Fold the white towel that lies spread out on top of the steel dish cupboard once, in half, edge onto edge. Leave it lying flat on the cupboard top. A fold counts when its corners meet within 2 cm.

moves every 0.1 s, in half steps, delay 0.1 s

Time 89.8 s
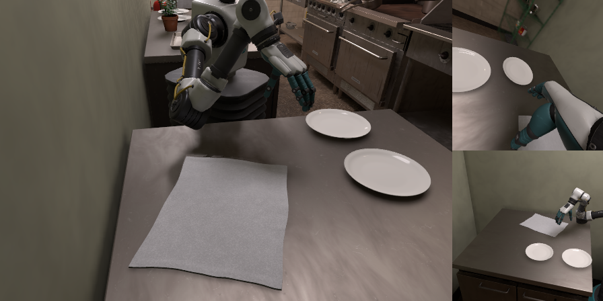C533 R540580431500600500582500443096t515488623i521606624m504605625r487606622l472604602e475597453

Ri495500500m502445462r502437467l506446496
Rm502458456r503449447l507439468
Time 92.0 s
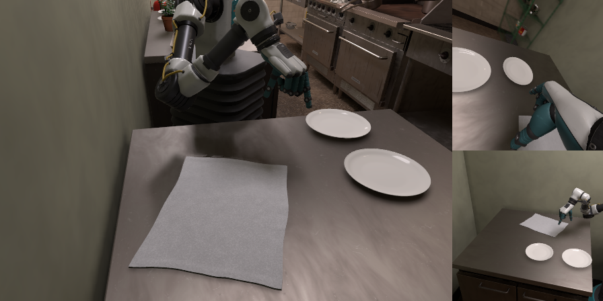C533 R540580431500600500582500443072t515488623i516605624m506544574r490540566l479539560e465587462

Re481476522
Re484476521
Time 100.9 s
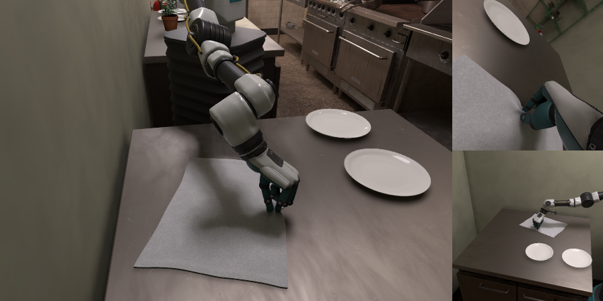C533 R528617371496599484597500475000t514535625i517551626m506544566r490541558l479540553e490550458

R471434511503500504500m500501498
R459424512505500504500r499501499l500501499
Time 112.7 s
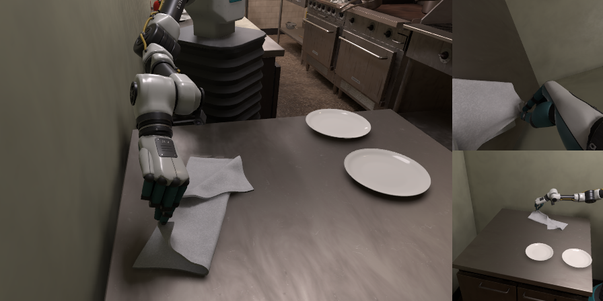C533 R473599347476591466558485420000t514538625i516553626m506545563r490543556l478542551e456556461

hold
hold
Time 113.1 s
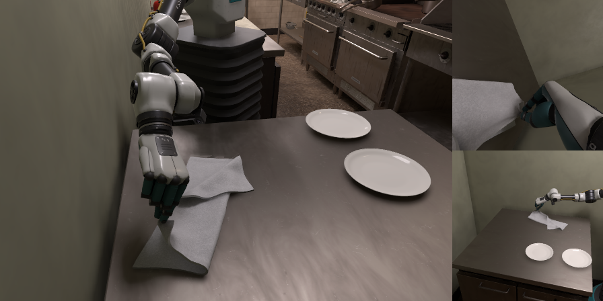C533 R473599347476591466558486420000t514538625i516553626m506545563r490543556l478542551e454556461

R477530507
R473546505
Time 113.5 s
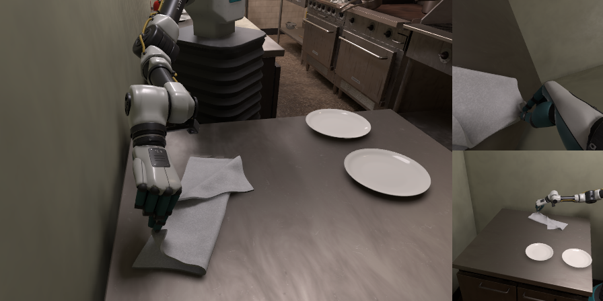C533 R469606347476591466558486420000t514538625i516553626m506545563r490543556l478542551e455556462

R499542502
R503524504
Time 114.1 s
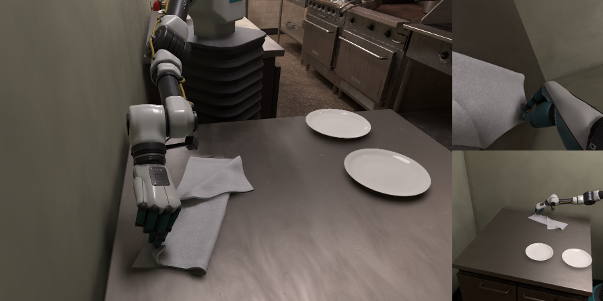C533 R469614346476591466558485420000t514538625i516552626m506545563r490543556l478542551e463557460

hold
hold
R500494509
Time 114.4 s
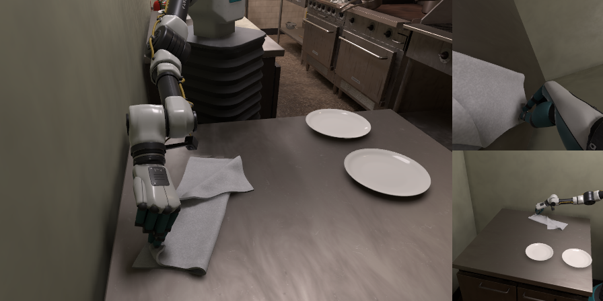C533 R469614346476591466558485420000t514538625i516552626m506545563r490543556l478542551e463557460

hold
R500494509
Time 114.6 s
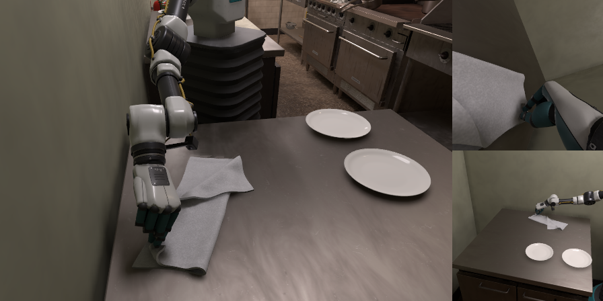C533 R469614347476591466558486420000t514538625i516552626m506545563r490543556l478542551e463557460

hold
hold
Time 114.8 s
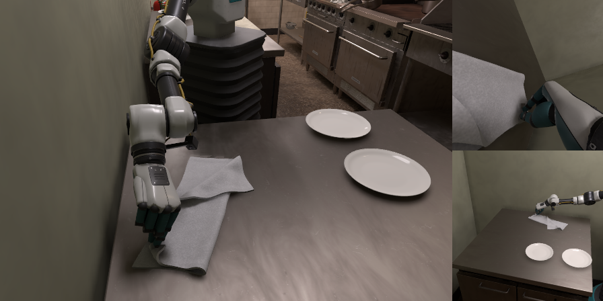C533 R469614347476591466558486420000t514538625i516552626m506545563r490543556l478542551e462557461

R501492507t502513496i502488496
Rt501507497i501494498m500500503r500499502l500499501
R499488506t501496499i499506500m500499506r500499504l501498505
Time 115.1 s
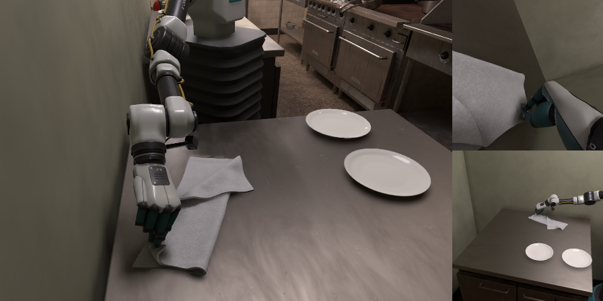C533 R469614347476591466558486420000t514538625i516552626m506545563r490543556l478542551e462557461

R503484508t501490499i498515500m500499510r500496507l500499505
R514468518503490504500t501490499i498520500m500499508r500498508l501498507
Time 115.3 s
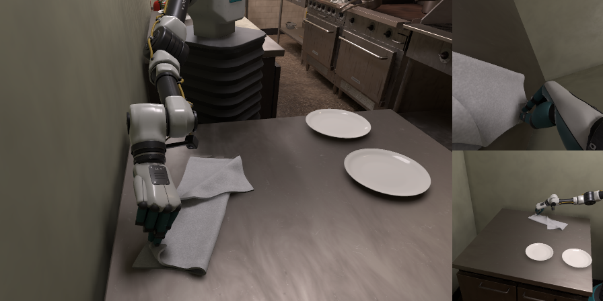C533 R469614347476591466558486420000t514536625i517551626m506544565r490542558l478541552e461557461

R529456531508480506500i499515499m500500506r500499505
R540454543512470508500i500505499m500500502r500501503
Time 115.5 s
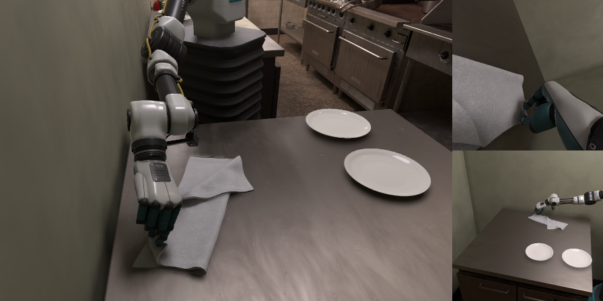C533 R470612348476591467559487421008t515530624i515563626m506544572r490540563l478540556e459558461

R545464550514466507500t500499500l500500501
R545474550515462505500r500500501
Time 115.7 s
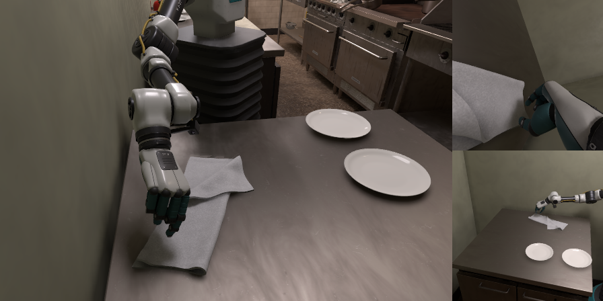C533 R474607351477592468567491427015t515526624i515569626m506544574r490540565l479539559e453557462

R547480551516462503500
R548486549514462502500
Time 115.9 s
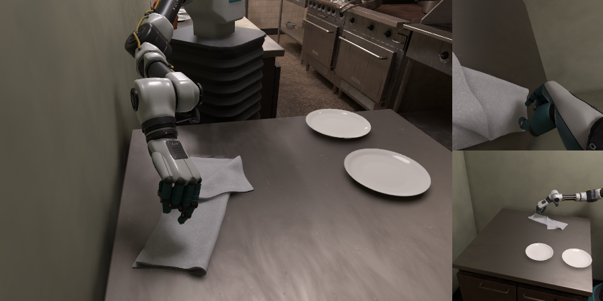C533 R478605356478593469576496436015t515526624i515568625m506544574r490540566l479539559e449555463

R548490549515462501500
R545494550515464501500
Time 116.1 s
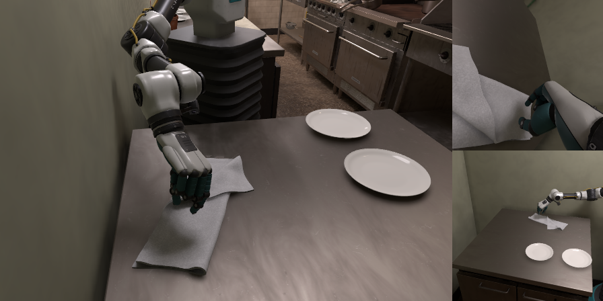C533 R483604361481594471584500446015t515526624i515568625m506544574r490540566l479539559e447554463

R543496549515464501500
R543498549515462501500
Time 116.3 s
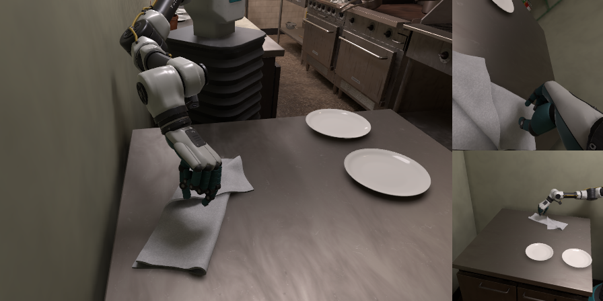C533 R488604366484595474590503457015t515526624i515568625m506544574r490540566l479539560e447553462

R544502547516462499500
R544504547516464499500
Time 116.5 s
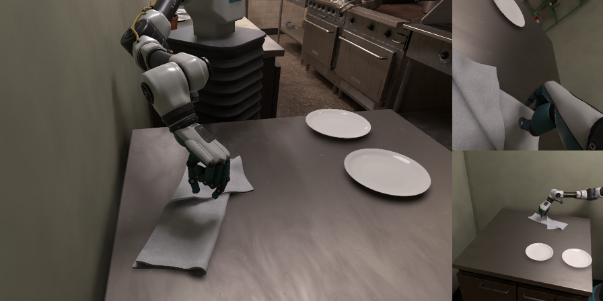C533 R492604370487596477595506470015t515526624i515568625m506544574r490540566l479539560e448553462

R544506547514464498500
R540506547514464498500
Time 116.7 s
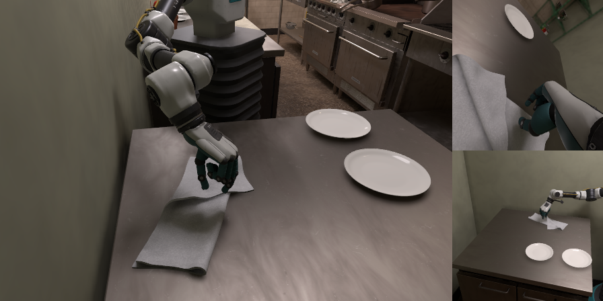C533 R497605375490598481598507483015t515526624i515568625m506544574r490540566l479539560e451554461

R538510546514464498500
R539510545513464495500
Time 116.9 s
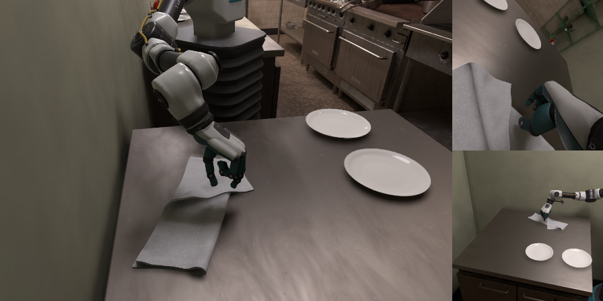C533 R501606380493599485600506497015t515526624i515568625m506544574r490540566l479539560e455555461

R537510544513464495500
R533512542511464494500
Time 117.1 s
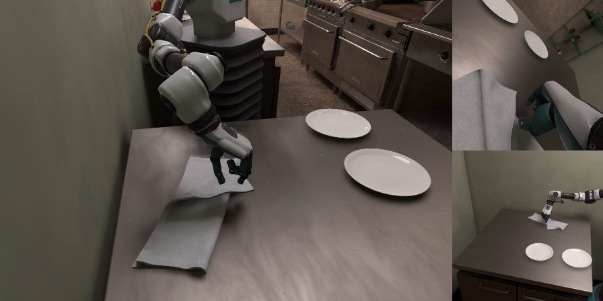C533 R506607384496599488599505510015t515526624i515568625m506544574r490540566l479539560e459555460

R529512538510466494500
R517506526506478496500
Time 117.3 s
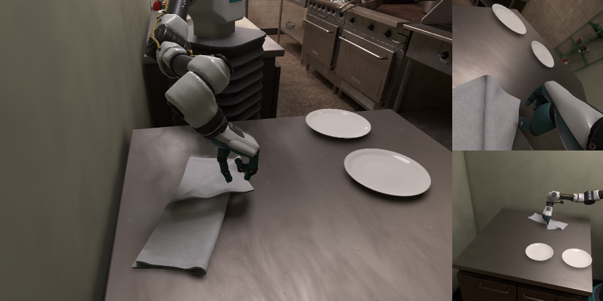C533 R509609388499600492597502523015t515526624i515568625m506544574r490540566l479539560e464556459

R507500514
R499496506502498501500
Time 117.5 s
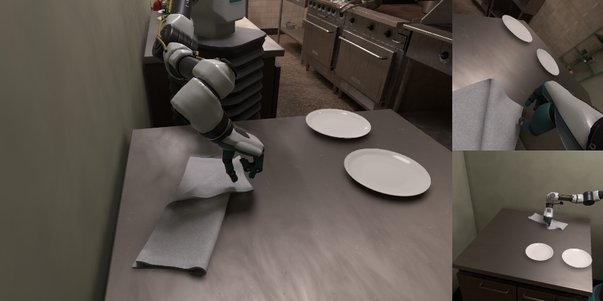C533 R512610391502600495595500532015t515526624i515568625m506544574r490540566l479539560e468555459

hold
hold
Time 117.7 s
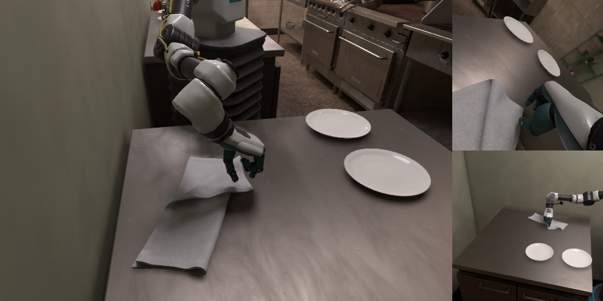C533 R512611391502600496595500533015t515526624i515568625m506544574r490540566l479539560e469555459

hold
hold
hold
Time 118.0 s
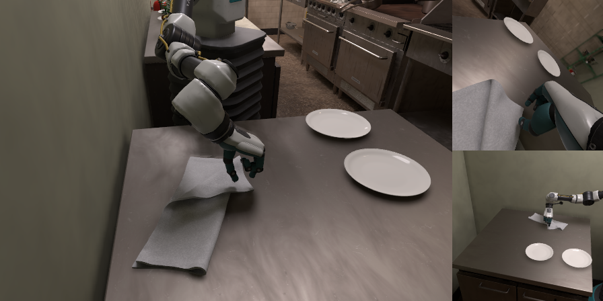C533 R512610391502600496594500533015t515526624i515568625m506544574r490540566l479539560e470555459

R496496503
hold
hold
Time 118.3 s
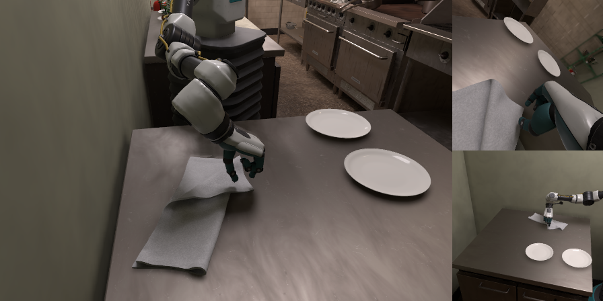C533 R512610391502600496594500533015t515526624i515568625m506544574r490540566l479539560e470555458

hold
R500514500
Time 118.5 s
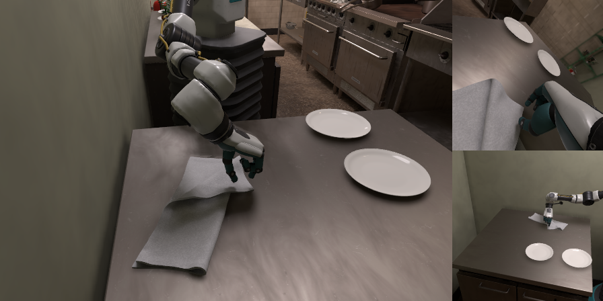C533 R511611391502600496594500533015t515526624i515568625m506544574r490540566l479539560e470554458

R501532498
R502534501
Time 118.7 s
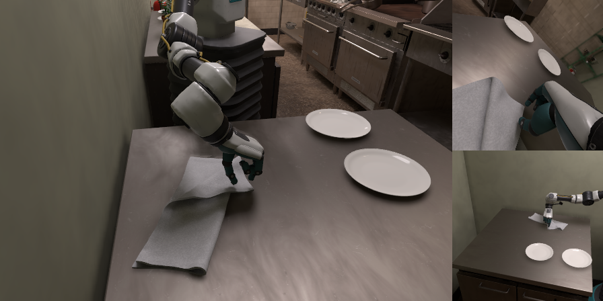C533 R511613390502600496595500533015t515526624i515568625m506544574r490540566l479539560e471554458

R500524504
R499510506
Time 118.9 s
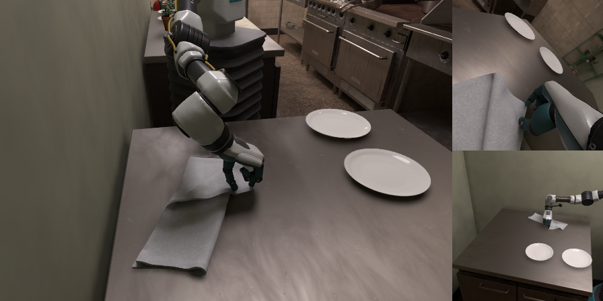C533 R512617389502600496594499533015t515526624i515568625m506544574r490540566l479539560e476552457

hold
hold
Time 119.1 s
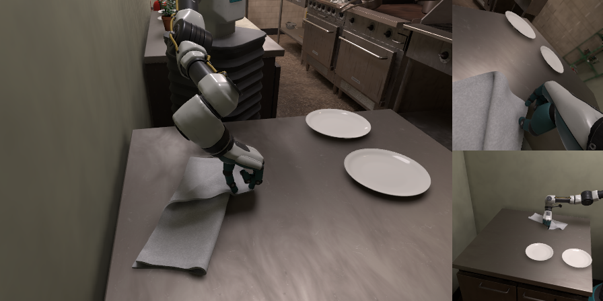C533 R512618389502600496594500533015t515526624i515568625m506544574r490540566l479539560e478551457

Rt501505499i501495499m500500499r500500499l500500499
R499498506t501508498i501492498m500500497r500500497l501500497
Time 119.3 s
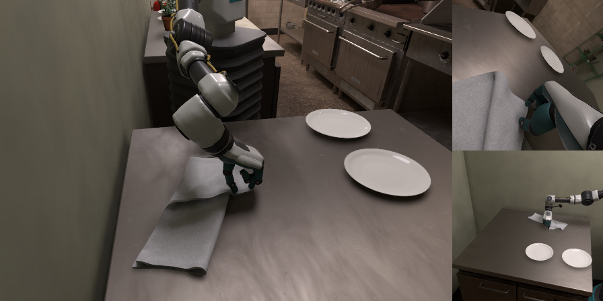C533 R512618390502600496594500533014t515526624i515568625m506544574r490540566l479539559e478551457

hold
Rt500505499m500500497r500500497l501501497
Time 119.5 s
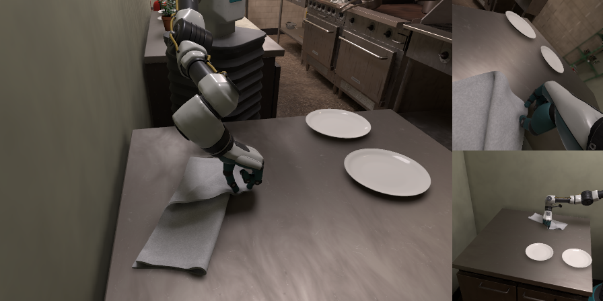C533 R512618389502600496594500533007t515531623i516562624m506544572r490540564l479539558e478551457

Rt500502500i500499500m500500497r500500497l501500497
Rt500500501i500501501m500500497
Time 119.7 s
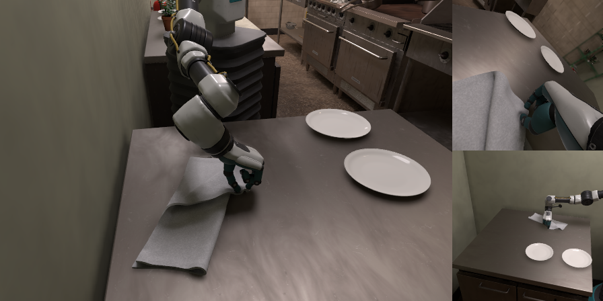C533 R512618389502600496594500533004t515533623i516560623m507544570r490540563l479539556e478551457

Rt500498501i499502501m500500497r500501497l500501498
R499498506r499501499l499501500
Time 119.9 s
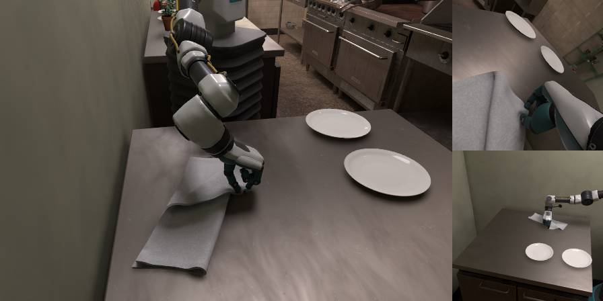C533 R512618389502600496594500533004t515533623i516561624m507544568r491540561l480539555e478551457

R499500506m500500501r499501500
Rt500498501r500500502l500500502
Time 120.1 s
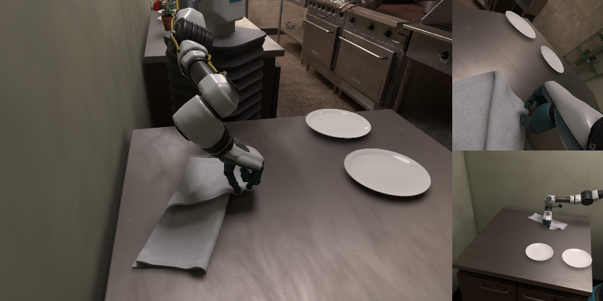C533 R512618389502600496594500533005t515533623i516561624m507544567r490541560l479540554e479551457

Ri500502501m500500503r500500502l501500502
Rt500497501r500500502
Rm500500502r500500502l500499502
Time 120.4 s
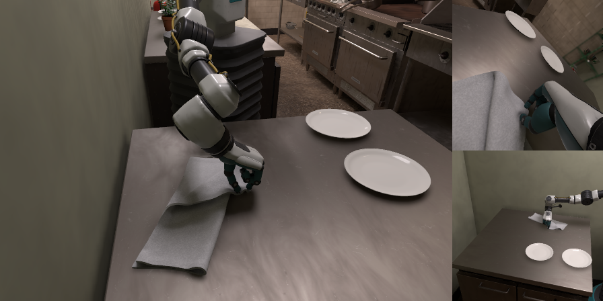C533 R512618389502600496594500533005t515533623i516562625m507543570r490541562l479540556e479550457

Rt500499500i500499500m500500502
Rt500504499i500495499m499500500r500500499l501500500
Rt500505499i500494499m500500497r500500497l501501498
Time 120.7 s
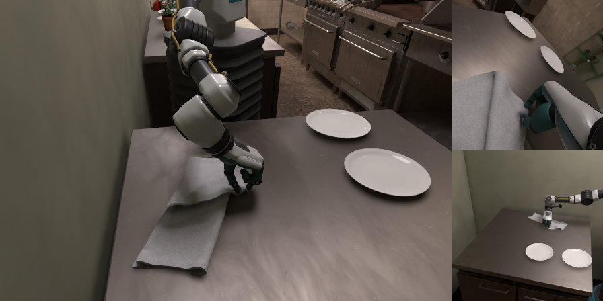C533 R512618389502600496594500533005t515533623i516562625m507543571r490541563l478539557e479550456

Rt500505499
Rt501505499i501495499m500500497r500500497l500500498
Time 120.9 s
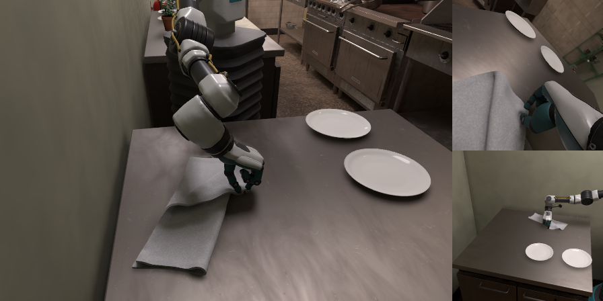C533 R512618389502600496594500533002t515535623i516559624m506543569r490541561l479540556e479550456

Rt501505499m500500497r500500497l500500498
Rt501506499m500500497l500500498
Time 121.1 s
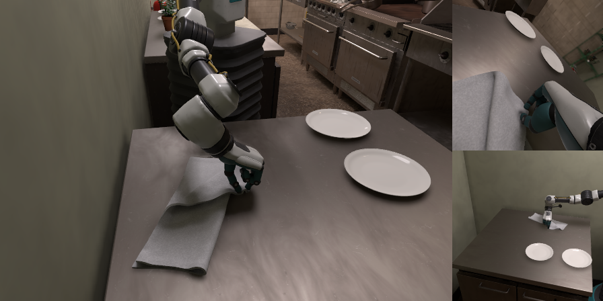C533 R512618389502600496594500533002t515535623i516559624m507543568r490541560l479540555e479550456

Ri501495499m500500497r500501497l500501498
Rl500501498
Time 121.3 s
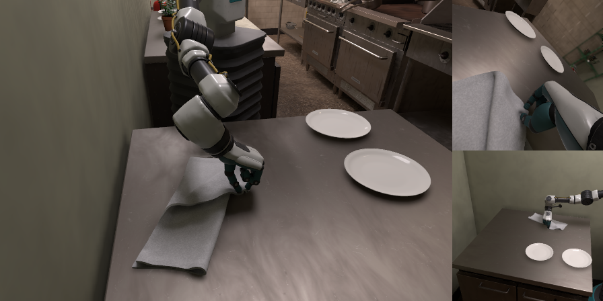C533 R512618389502600496594500533001t515535623i516558624m507544566r490541558l479540553e479550456

Rt501505499i500496499m500501498
Ri500496499r499501499l500501499
Rm500501499l500501499
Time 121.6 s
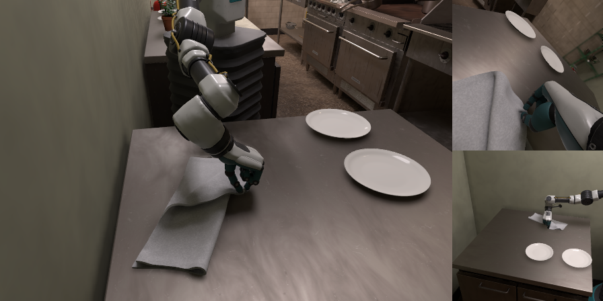C533 R512618389502600496594500533000t515538623i516556624m507544564r490542557l478541552e479550456

Rt501505499r500501499
Ri501495499r500501499
hold
hold
Rt501506498i500494498
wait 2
Rt501508498i501492498
Rt502509497i502492497
hold
Rt502510497i502491497
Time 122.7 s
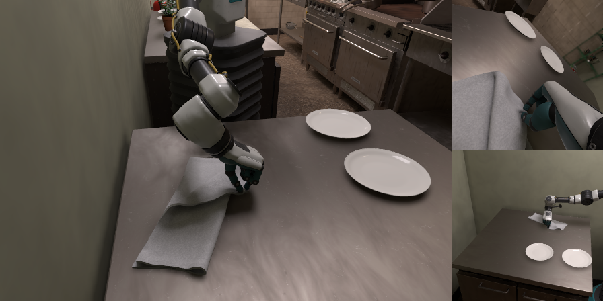C533 R512618389502600496594500533000t515538623i517555625m507545563r490543556l478542551e479550456

R498498508i501491497
hold
hold
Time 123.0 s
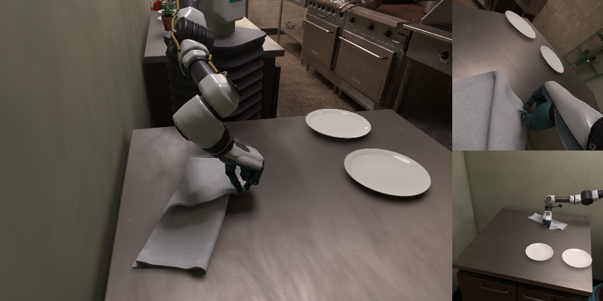C533 R512618389502600496595500533000t515538623i517555625m507545563r490543556l478542551e479550457

hold
Rt502512496i502489496
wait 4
R492474512502500501500
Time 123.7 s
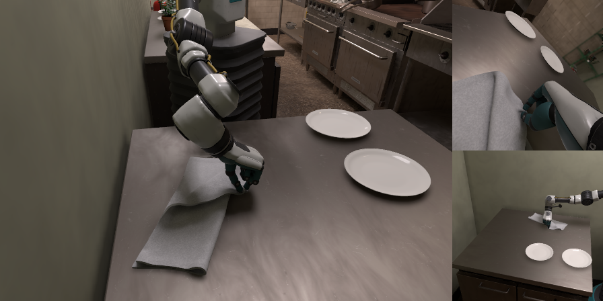C533 R512618389502600496594500533000t515538624i517555625m507545563r490543556l478542551e478551457

R484450519505498504500
R474434527506496505500t501512496
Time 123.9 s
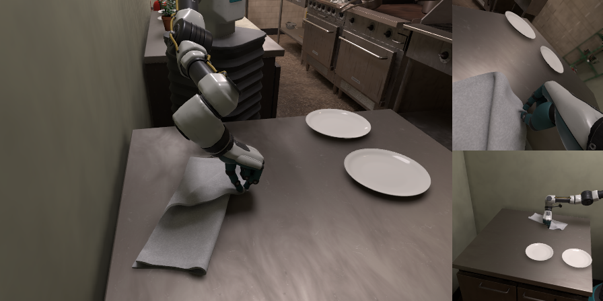C533 R511616390502600496595500533000t515538624i517555625m507545563r490543556l478542551e476552457

R467430533511494505500
R460436539514492507500
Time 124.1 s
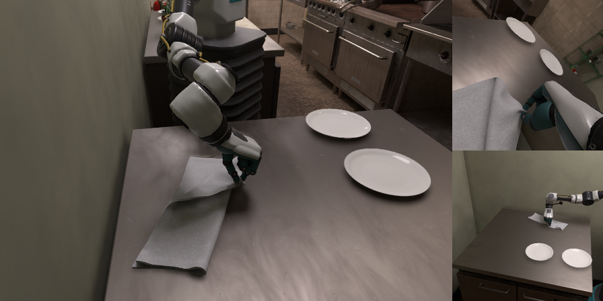C533 R509610392499600498594501534000t515538624i517555625m507545563r490543556l478542551e469554458

R454448542516492508500
R447464546518492509500t501513496
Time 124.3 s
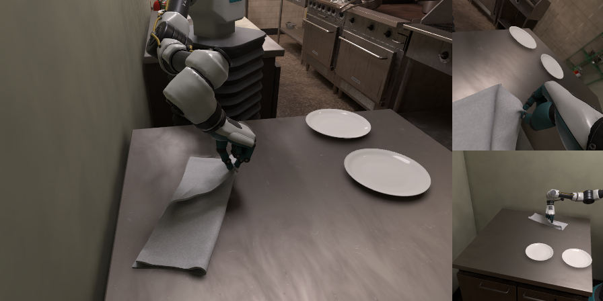C533 R505604395497600503593502537000t515538624i517555625m507545563r490543556l478542551e463553458

R442480548519492511500i501488495
R443502551519490511500
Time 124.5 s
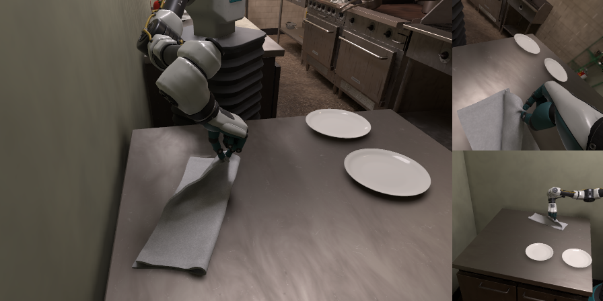C533 R500600400494599509592502539000t515539624i517555625m507545563r490543556l478542551e457552459

R447522548519490511500
R454540542517492510500i502487495
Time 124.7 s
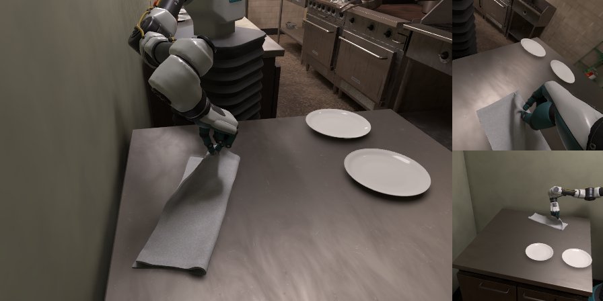C533 R493600405489598515590504543000t515539624i516556625m507545563r490543556l478542551e452551459

R461552537514494509500
R471556528510494507500
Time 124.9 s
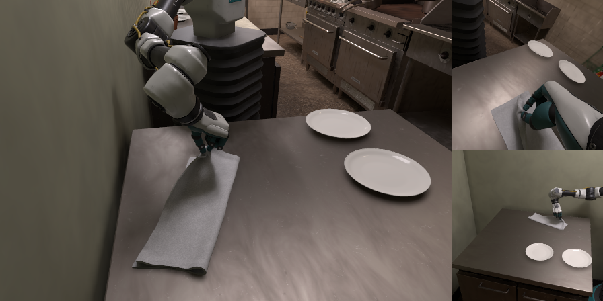C533 R488604409485597520589504546000t515539624i516556625m507545563r490543556l478542551e451552460

R482548520506496505500
R491526514504498502500
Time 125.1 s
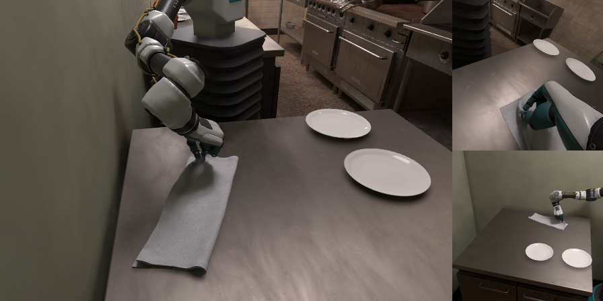C533 R485611412482595524588504548000t515539624i516556625m507545563r490543556l478542551e451554461

R497508507
hold
